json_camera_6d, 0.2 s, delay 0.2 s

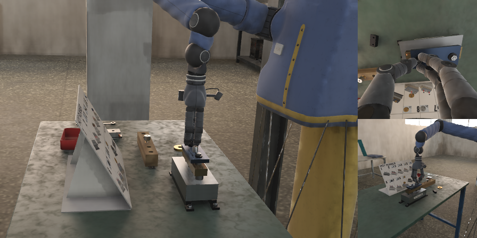R 40 61 1375, -6 96 28, 4 28 -96, 0, tips 0 -12 177, 15 11 180, -15 9 178. Base. Camera 604, 5 -96 -29
{"arm": {"position": [0.040, 0.061, 1.375], "rotation": [0.997, 0.044, 0.057, 0.042, 0.284, -0.958], "gripper": 0.000, "thumb": [0.000, -0.012, 0.177], "index": [0.015, 0.011, 0.180], "middle": [-0.015, 0.009, 0.178]}, "base": [0.000, 0.000, 0.000]}

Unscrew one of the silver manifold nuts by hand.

{"arm": {"position": [0.038, 0.061, 1.374], "rotation": [0.665, -0.174, 0.726, 0.745, 0.223, -0.629], "gripper": 0.000, "thumb": [0.000, -0.003, 0.173], "index": [0.015, 0.001, 0.175], "middle": [-0.015, 0.004, 0.176]}, "base": [0.000, 0.000, 0.000]}
